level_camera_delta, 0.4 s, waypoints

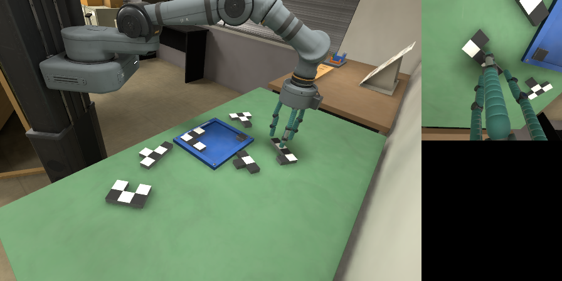R 292 424 617, 0 100 0, -95 0 -30, 61. Base. Camera 478, 6 60 80, 100 -9 0

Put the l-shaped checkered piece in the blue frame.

R501527499500500500500 B500500500
